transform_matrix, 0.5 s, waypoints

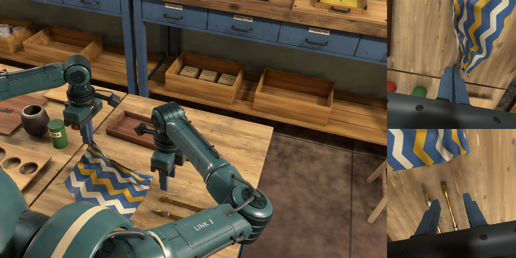R 496 -148 72, 0 0 -100, 100 0 0, 40. L 509 92 128, -5 0 -100, -100 -1 5, 2. Base. Camera -148 -415 816, 74 23 -63, 33 -94 4
right matrix: -0.004 1.000 -0.003 0.496 1.000 0.004 0.004 -0.148 0.004 -0.003 -1.000 0.072; gripper: 0.040
left matrix: 0.008 -0.999 -0.046 0.509 -1.000 -0.007 -0.002 0.092 0.002 0.046 -0.999 0.128; gripper: 0.002
base: 0.000 0.000 0.000

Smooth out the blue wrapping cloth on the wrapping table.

right matrix: -0.004 1.000 -0.002 0.496 1.000 0.004 0.004 -0.148 0.004 -0.002 -1.000 0.072
left matrix: 0.008 -1.000 -0.007 0.490 -1.000 -0.008 -0.004 0.077 0.004 0.007 -1.000 0.155; gripper: 0.000
